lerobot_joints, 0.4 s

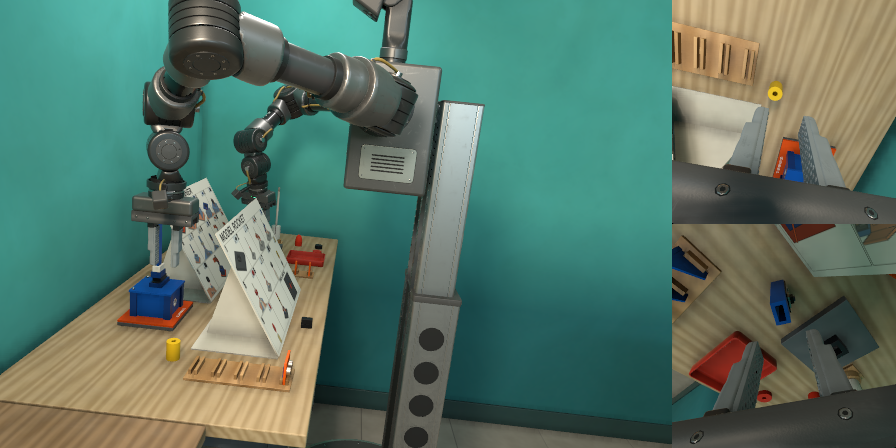R joints 91 47 -127 111 -68 -11 -90, 404 -403 129, -10 -19 -98, 89 -46 0, 40. L joints 108 47 -128 117 -62 0 66, 454 344 230, 0 0 -100, 100 0 0, 28. Torso joints 851. Base. Camera 120 1257 546, 2 -97 -23, -99 -4 10
{"right_j1.pos": 91.4, "right_j2.pos": 46.9, "right_j3.pos": -127.5, "right_j4.pos": 110.8, "right_j5.pos": -67.6, "right_j6.pos": -11.4, "right_j7.pos": -90.1, "right_grip.pos": 36, "left_j1.pos": 108.0, "left_j2.pos": 46.7, "left_j3.pos": -128.4, "left_j4.pos": 116.6, "left_j5.pos": -62.1, "left_j6.pos": 0.2, "left_j7.pos": 65.7, "left_grip.pos": 26, "t1.pos": 850.8, "forward.pos": 0.0, "left.pos": 0.0, "turn_left.pos": 0.0}

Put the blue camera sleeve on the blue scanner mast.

{"right_j1.pos": 83.7, "right_j2.pos": 47.1, "right_j3.pos": -123.5, "right_j4.pos": 106.0, "right_j5.pos": -66.4, "right_j6.pos": -15.2, "right_j7.pos": -93.6, "right_grip.pos": 36, "left_j1.pos": 107.9, "left_j2.pos": 46.7, "left_j3.pos": -128.4, "left_j4.pos": 116.6, "left_j5.pos": -62.0, "left_j6.pos": 0.1, "left_j7.pos": 65.7, "left_grip.pos": 26, "t1.pos": 851.7, "forward.pos": 0.0, "left.pos": 0.0, "turn_left.pos": 0.0}
